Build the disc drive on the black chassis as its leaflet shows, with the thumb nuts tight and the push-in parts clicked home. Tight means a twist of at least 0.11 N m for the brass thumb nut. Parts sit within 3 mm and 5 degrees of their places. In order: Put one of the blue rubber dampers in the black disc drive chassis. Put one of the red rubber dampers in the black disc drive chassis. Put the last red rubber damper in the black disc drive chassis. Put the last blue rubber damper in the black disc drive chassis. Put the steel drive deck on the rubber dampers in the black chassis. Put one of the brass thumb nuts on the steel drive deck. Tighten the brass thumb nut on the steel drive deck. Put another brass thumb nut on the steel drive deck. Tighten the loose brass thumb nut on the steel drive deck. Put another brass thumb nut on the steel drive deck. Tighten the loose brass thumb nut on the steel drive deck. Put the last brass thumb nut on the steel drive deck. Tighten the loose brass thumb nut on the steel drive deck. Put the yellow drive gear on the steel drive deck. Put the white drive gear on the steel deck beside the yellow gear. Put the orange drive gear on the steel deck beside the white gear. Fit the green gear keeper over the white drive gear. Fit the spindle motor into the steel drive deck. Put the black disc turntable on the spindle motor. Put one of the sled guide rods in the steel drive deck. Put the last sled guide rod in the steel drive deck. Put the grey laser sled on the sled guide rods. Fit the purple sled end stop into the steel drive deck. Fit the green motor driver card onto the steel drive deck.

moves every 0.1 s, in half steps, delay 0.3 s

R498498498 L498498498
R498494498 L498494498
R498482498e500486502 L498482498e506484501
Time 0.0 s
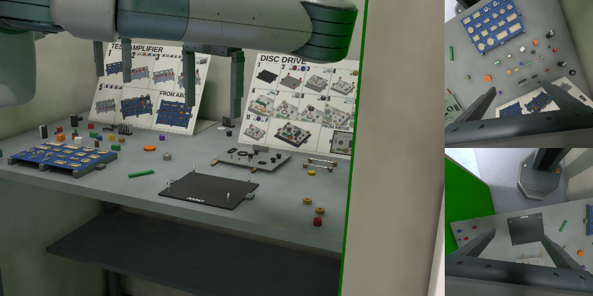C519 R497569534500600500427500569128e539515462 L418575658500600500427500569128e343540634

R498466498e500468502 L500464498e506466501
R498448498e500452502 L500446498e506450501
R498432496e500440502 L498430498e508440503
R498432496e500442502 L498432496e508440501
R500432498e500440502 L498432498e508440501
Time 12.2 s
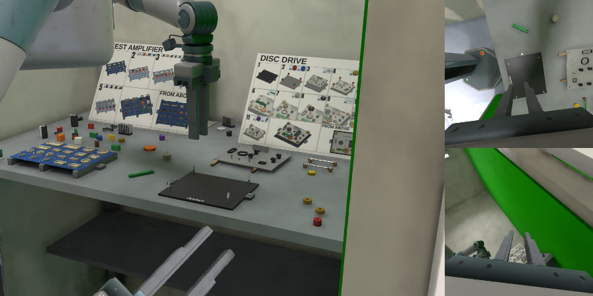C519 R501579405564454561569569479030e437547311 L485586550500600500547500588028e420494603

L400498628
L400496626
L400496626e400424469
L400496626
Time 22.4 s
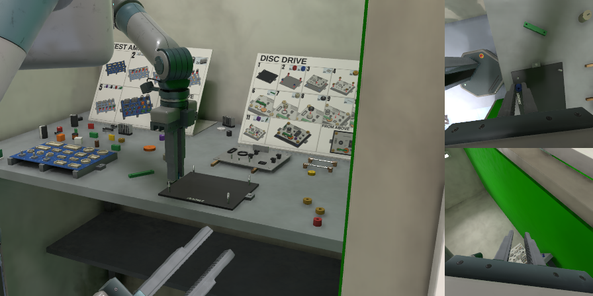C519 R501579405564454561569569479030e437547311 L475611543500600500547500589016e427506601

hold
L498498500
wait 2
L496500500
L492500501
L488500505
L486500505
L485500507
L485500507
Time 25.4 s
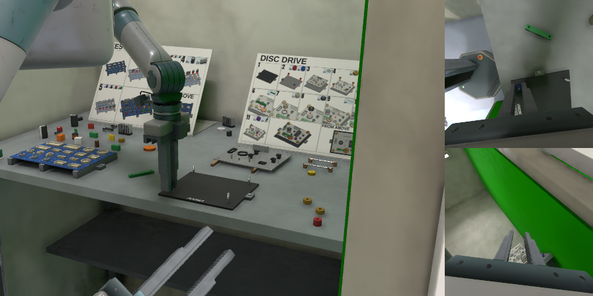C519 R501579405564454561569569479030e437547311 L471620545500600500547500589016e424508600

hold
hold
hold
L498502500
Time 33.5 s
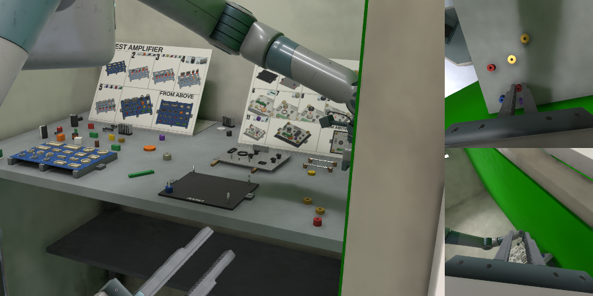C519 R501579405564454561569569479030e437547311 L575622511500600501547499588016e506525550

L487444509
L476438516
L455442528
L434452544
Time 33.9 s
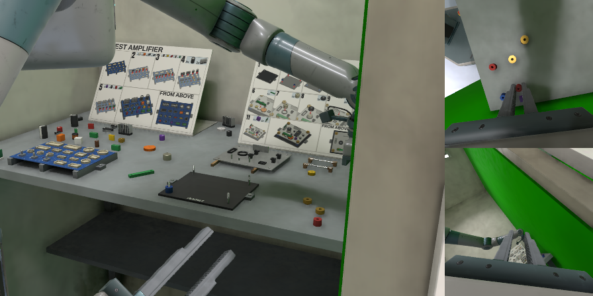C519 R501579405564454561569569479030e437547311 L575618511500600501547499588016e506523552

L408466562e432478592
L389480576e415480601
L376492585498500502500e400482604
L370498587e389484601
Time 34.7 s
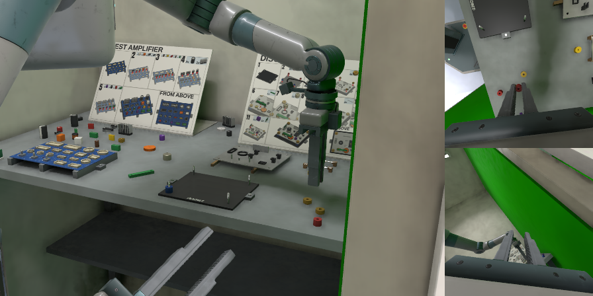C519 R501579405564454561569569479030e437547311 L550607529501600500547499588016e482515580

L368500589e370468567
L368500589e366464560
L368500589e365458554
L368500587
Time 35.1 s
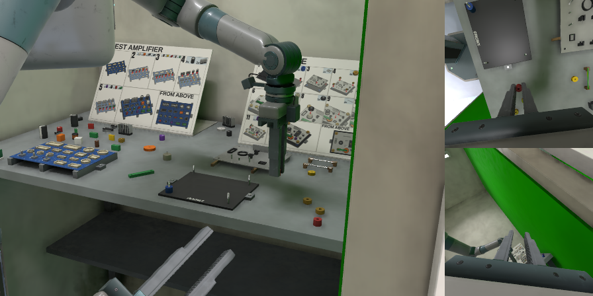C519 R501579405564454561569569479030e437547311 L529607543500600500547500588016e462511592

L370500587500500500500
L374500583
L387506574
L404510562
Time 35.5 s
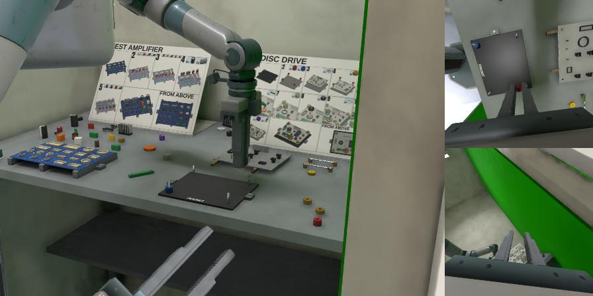C519 R501579405564454561569569479030e437547311 L511608555500600500547500588016e446507599

L430516544
L455516530
L474516516
L490512505
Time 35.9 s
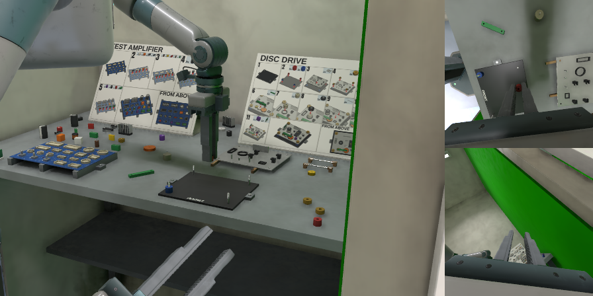C519 R501579405564454561569569479030e437547311 L493608567500600500547500588016e428500602

hold
hold
hold
hold
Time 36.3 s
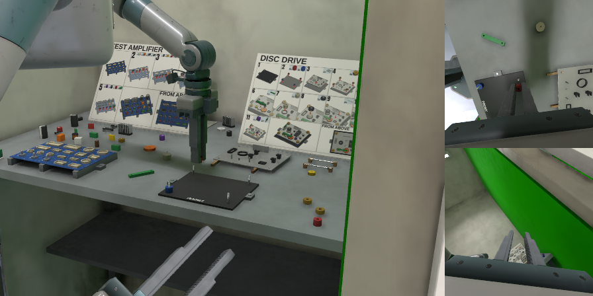C519 R501579405564454561569569479030e437547311 L487611571500600500547500588016e423498603

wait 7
L500498498
hold
hold
L498498500
L492498501
L488498503
L486498505
L485498507
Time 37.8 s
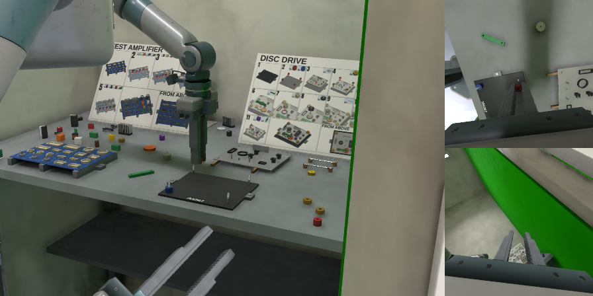C519 R501579405564454561569569479030e437547311 L487612571500600500547500588016e423499603

L488500505
L490500505
L492502501
L494504501
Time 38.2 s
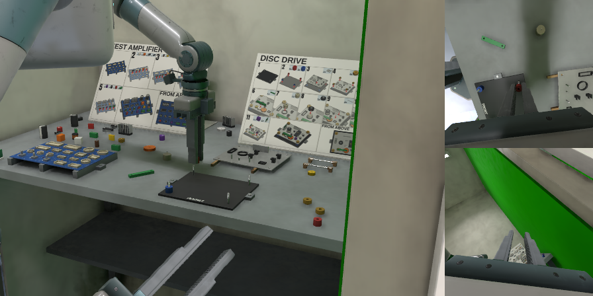C519 R501579405564454561569569479030e437547311 L485612573500600500547500588016e421498603

L496508500
L498512500
L500514498
L500514498
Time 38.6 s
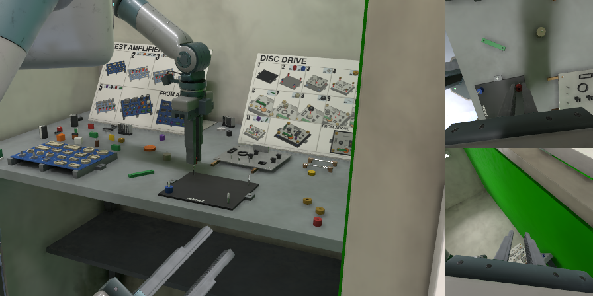C519 R501579405564454561569569479030e437547311 L484612573500600500547500588016e420498603

L500514498
L498514498
L498514498
L498514498
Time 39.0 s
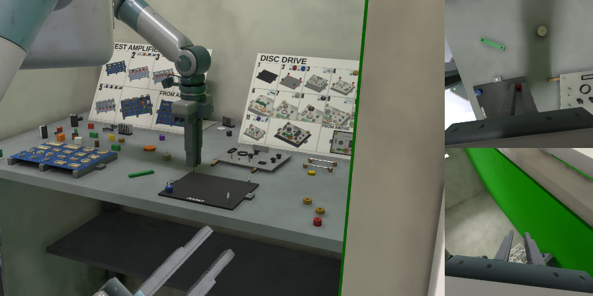C519 R501579405564454561569569479030e437547311 L484615573500600500547500588016e421499603

L498514498
L498514498
L498514498
L500516498
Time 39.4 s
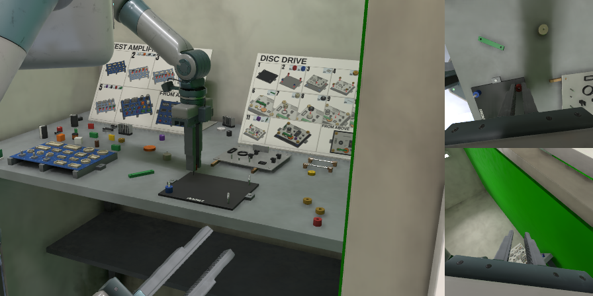C519 R501579405564454561569569479030e437547311 L484617573500600500547500588016e422500602

L500514498
L500512498
hold
hold
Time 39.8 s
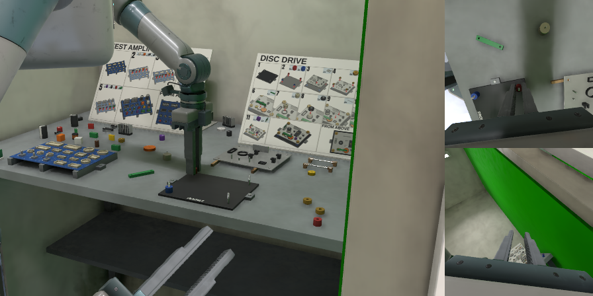C519 R501579405564454561569569479030e437547311 L484620573500600500547500588016e422501602

hold
hold
L498500498
L498498498498500500514
L500498498498500500507
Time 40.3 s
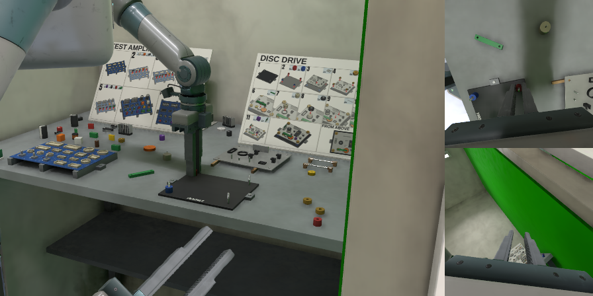C519 R501579405564454561569569479030e437547311 L484621573500600500547500588016e423502602

hold
hold
L498496498
L498490498
L498480498
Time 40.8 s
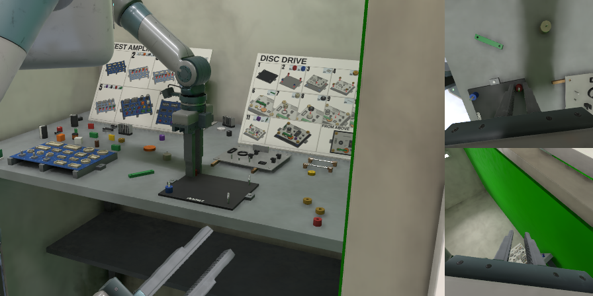C519 R501579405564454561569569479030e437547311 L484621573500600499547501588023e423502602

L498466500
L500452498
L502442496
L505436492
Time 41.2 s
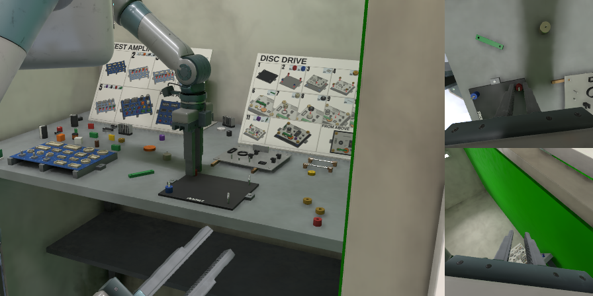C519 R501579405564454561569569479030e437547311 L484619573500600499547501588023e423501602

L516440481e501476506
L531450467500500500506
L553464444
L573478424
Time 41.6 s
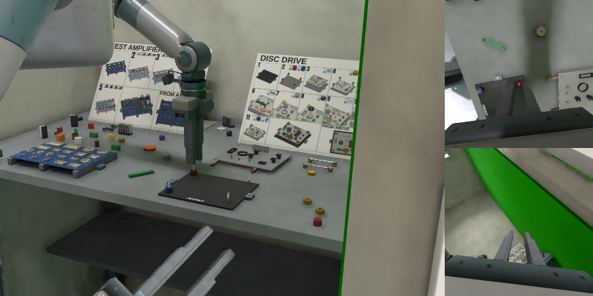C519 R501579405564454561569569479030e437547311 L485610572500600499547500588023e420497603

L593488408
L604494397
L608498391e635554468
L610498389
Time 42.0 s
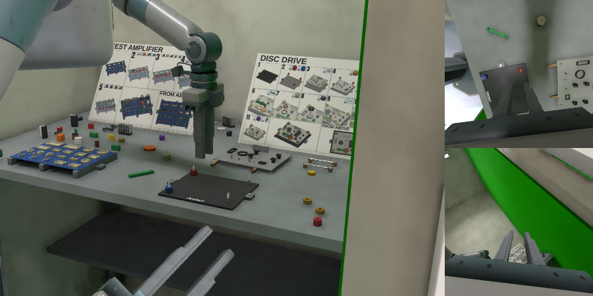C519 R501579405564454561569569479030e437547311 L493605565501600499547500588029e426498603

L608496387
L608496387
L610496387
L610498387
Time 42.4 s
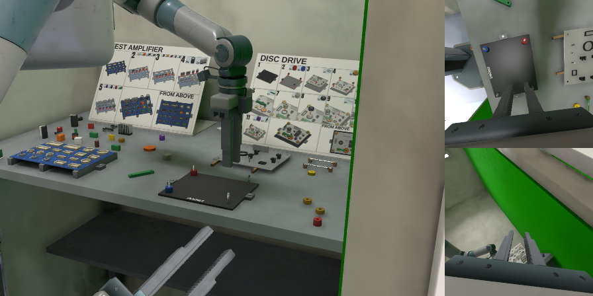C519 R501579405564454561569569479030e437547311 L512605546500600499547501588029e451509597

L608498387e632532421
L608498387e628526415
L608498391
L602500397
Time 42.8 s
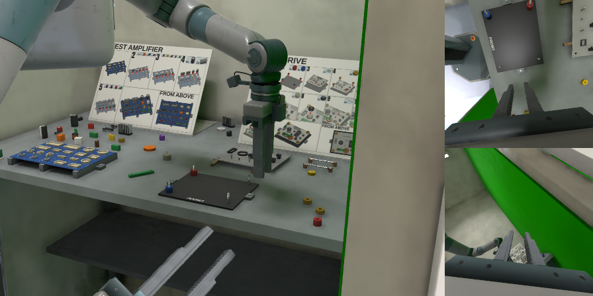C519 R501579405564454561569569479030e437547311 L530605528500600499547501588029e472515586

L588506409
L573510426
L551516448
L531518469
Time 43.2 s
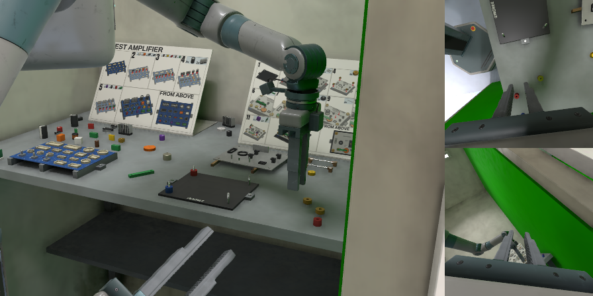C519 R501579405564454561569569479030e437547311 L546606512500600499547501588029e490519573

L514518483
L505514492
L500510498
hold
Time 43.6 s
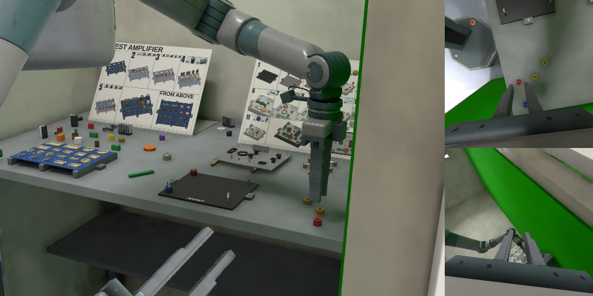C519 R501579405564454561569569479030e437547311 L553608505500600500547501588029e496521565

hold
hold
hold
hold
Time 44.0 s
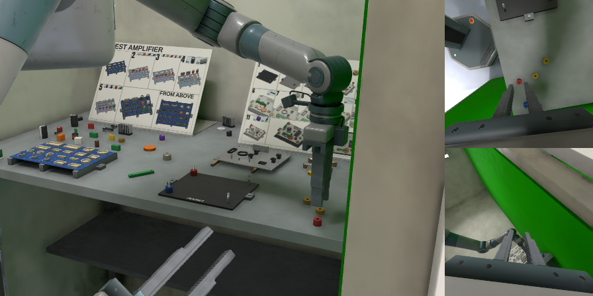C519 R501579405564454561569569479030e437547311 L554610505500600499547500588029e496522564

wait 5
L496498502
hold
hold
L498498502
hold
hold
L498502502
L498510500
L498526500
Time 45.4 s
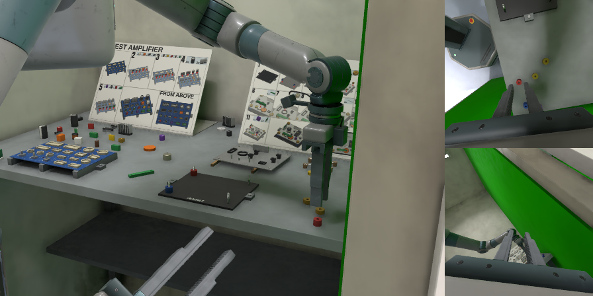C519 R501579405564454561569569479030e437547311 L553610505500600499547500588029e496522565

L496544500502498500500
L498556502
L498558500
L498548500500500500500e501518484
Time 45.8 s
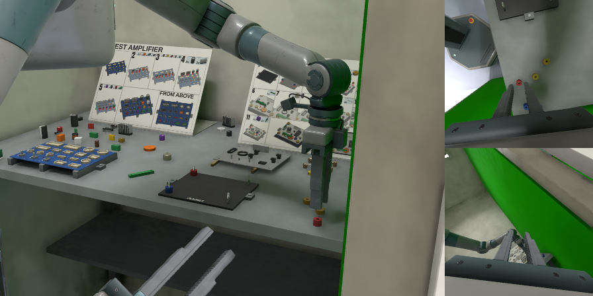C519 R501579405564454561569569479030e437547311 L553613505500600500547500588029e495524564

L498532500
hold
hold
hold
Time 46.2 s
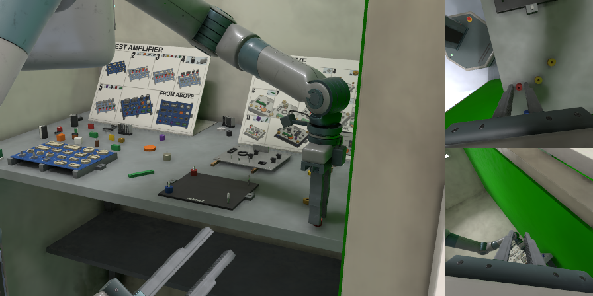C519 R501579405564454561569569479030e437547311 L553621505500600500547500589029e495527561

hold
L498498500500500500471
hold
hold
hold
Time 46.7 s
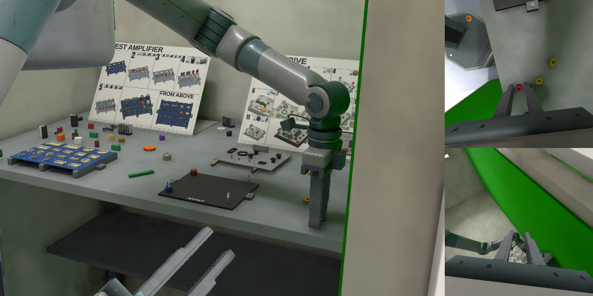C519 R501579405564454561569569479030e437547311 L553622505500600500547500588028e495528561

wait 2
L498490502
L498482502
L498466502
L496454502
L491444509
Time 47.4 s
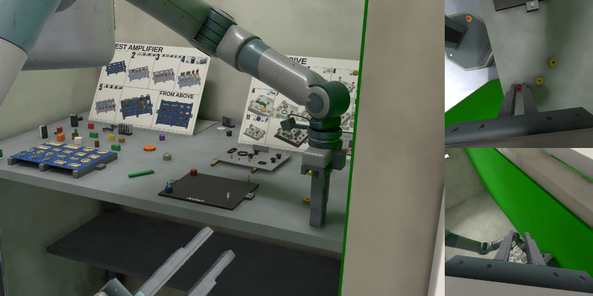C519 R501579405564454561569569479030e437547311 L553622505500600500547500588017e495527561

L484442521
L472448542
L458456565
L444470591
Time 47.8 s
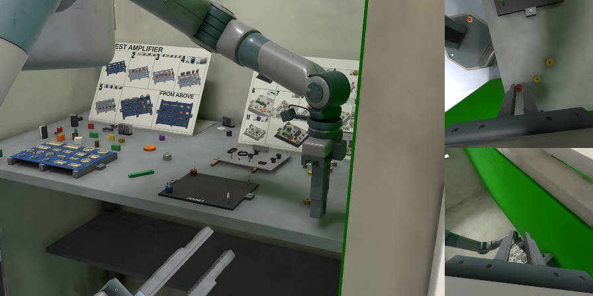C519 R501579405564454561569569479030e437547311 L553615506500600500547500588017e495524564

L430484612e416468587
L421494625500502500500e402466590
L416498631
L416498631
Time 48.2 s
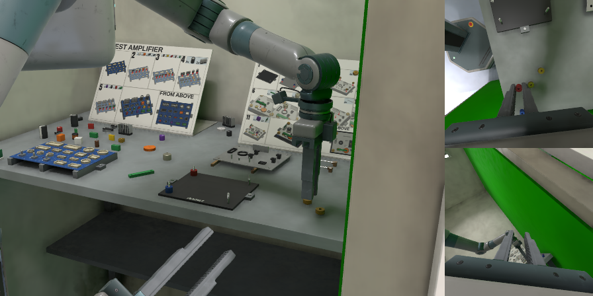C519 R501579405564454561569569479030e437547311 L547608516500600500547500588017e486519575

L416500629
L425504618
L435508603
L451512578
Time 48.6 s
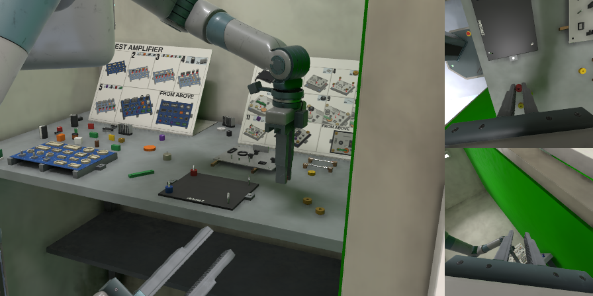C519 R501579405564454561569569479030e437547311 L534608536500600500547500588017e469514588

L465512553
L479512530
L489508513
hold
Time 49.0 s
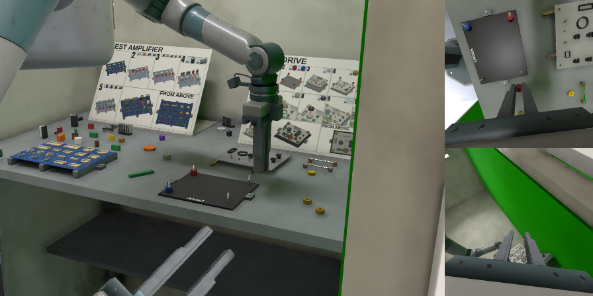C519 R501579405564454561569569479030e437547311 L524610552500600500547500588017e457511594

hold
L498500500
hold
hold
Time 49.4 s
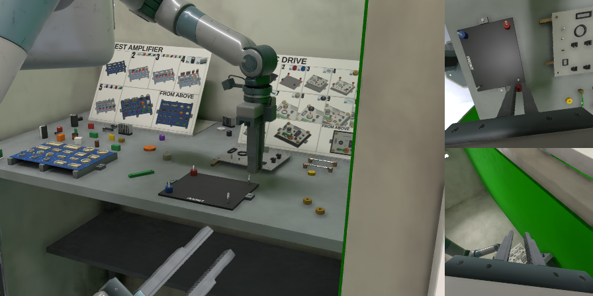C519 R501579405564454561569569479030e437547311 L523611555500600500547500588017e455511595

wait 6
L500498498
hold
hold
L496498500
L492498501
L488498505
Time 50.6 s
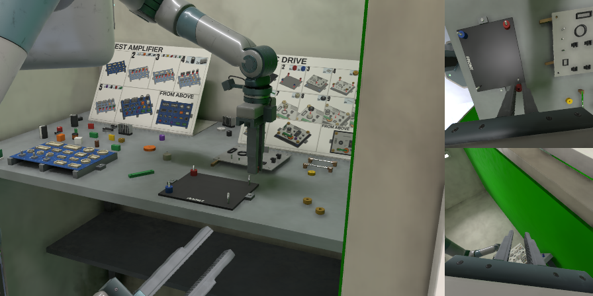C519 R501579405564454561569569479030e437547311 L523612555500600500547500588017e455511595

L486498505
L485498507
L486500505
L488502505
L490504503
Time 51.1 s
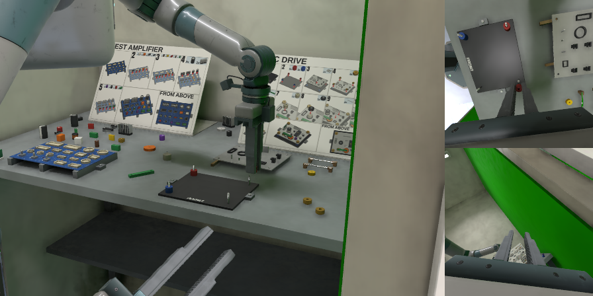C519 R501579405564454561569569479030e437547311 L522611555500600500547500588017e454511595

L494506501
L496508502e502498500
L498512500
L500512500
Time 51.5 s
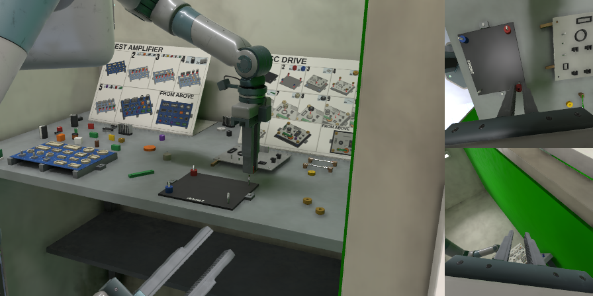C519 R501579405564454561569569479030e437547311 L520612556500600500547500588017e453511596

L498514498
L498514498
L498514498
L498518498
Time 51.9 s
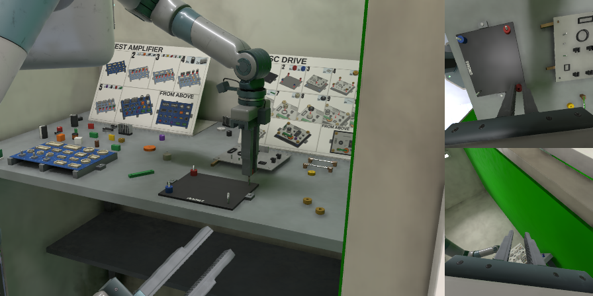C519 R501579405564454561569569479030e437547311 L520614557500600500547500588017e453511595

L498522498
L500498500
L500484498
hold
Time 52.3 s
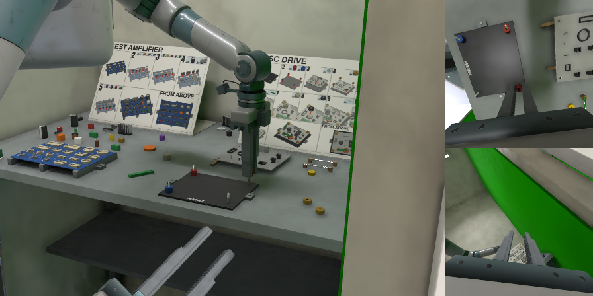C519 R501579405564454561569569479030e437547311 L519615557500600501547500588017e454512595

hold
hold
hold
L500500498
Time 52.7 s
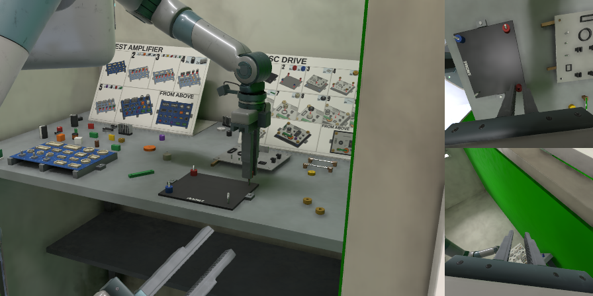C519 R501579405564454561569569479030e437547311 L520615557500600500547500588017e453511595

L500502498
L498504498
L498506498
L498506498
L500504498498500498500
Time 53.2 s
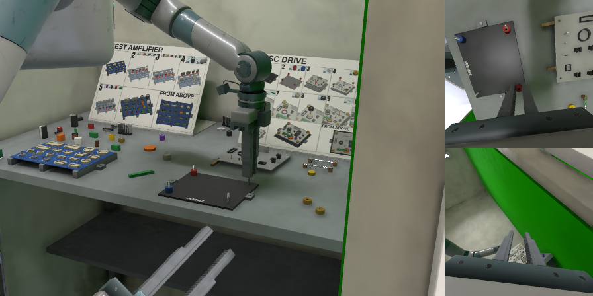C519 R501579405564454561569569479030e437547311 L520615557500600500547500588017e453511595

hold
L500502498
hold
L498502498
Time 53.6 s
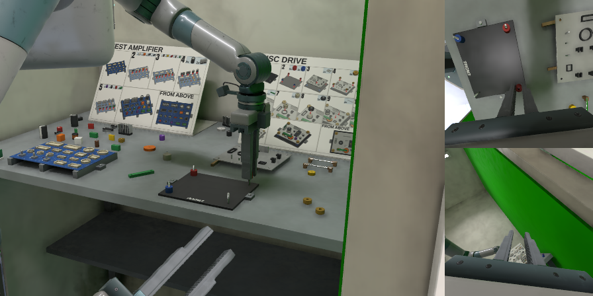C519 R501579405564454561569569479030e437547311 L519616557500600500547500588017e453512595

L498502498
L498504498
hold
hold
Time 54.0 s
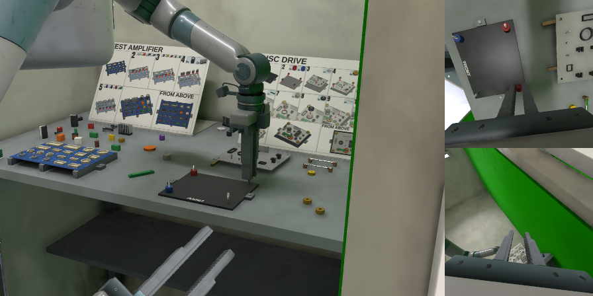C519 R501579405564454561569569479030e437547311 L520616557501600500547500588017e453512595

L500502498
hold
L500502498
L498502498
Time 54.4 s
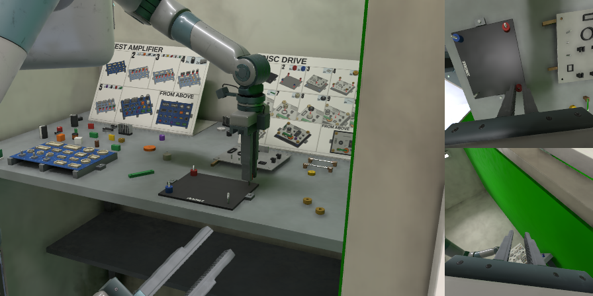C519 R501579405564454561569569479030e437547311 L519617557501600500547500588017e453512595

L498504498
hold
hold
L498502498
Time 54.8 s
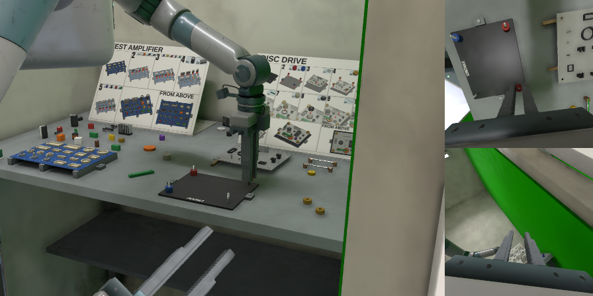C519 R501579405564454561569569479030e437547311 L520617557501600500547500588017e453513595

L498504498
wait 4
L500504498
hold
L498504496
L498502498
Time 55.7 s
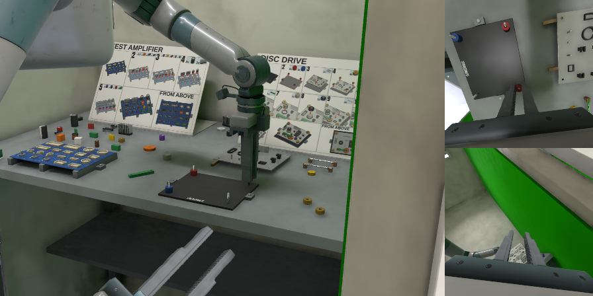C519 R501579405564454561569569479030e437547311 L519618557501600500547500588017e453513595

hold
L498502498500500500500
L498504498
L498506500
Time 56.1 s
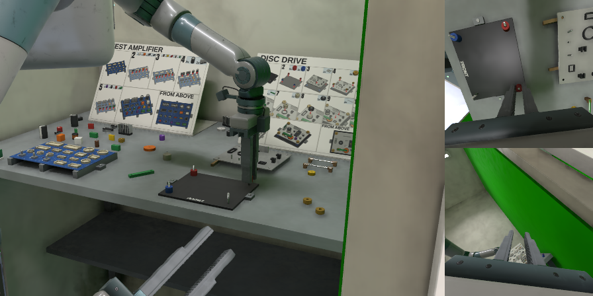C519 R501579405564454561569569479030e437547311 L519618557501600500547500588017e453513595

L498508500
L498508500
L498506500
L498506500
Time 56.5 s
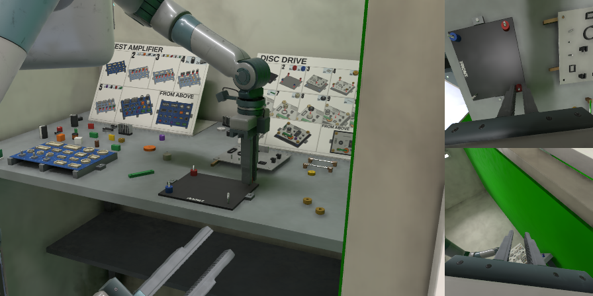C519 R501579405564454561569569479030e437547311 L519619557500600500548500588017e453514594

L498508500
L498510498
L498512498500500502500
L498514498
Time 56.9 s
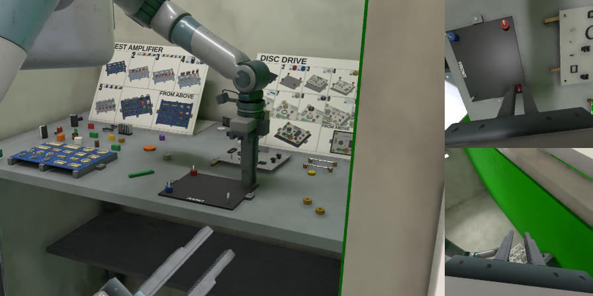C519 R501579405564454561569569479030e437547311 L519621557500600500547500588017e453514594

L498516498
L498514500
L496512500
L496510500
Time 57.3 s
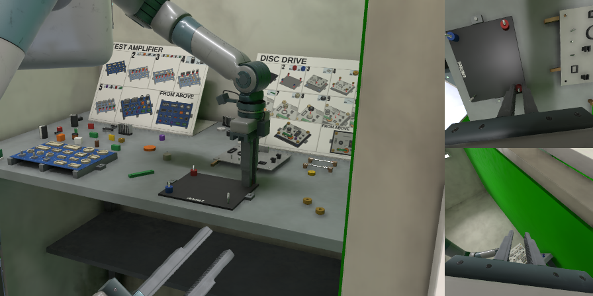C519 R501579405564454561569569479030e437547311 L519621557500600500547500588017e454515594

L496508500500502502500
hold
L500500500500500500500
hold
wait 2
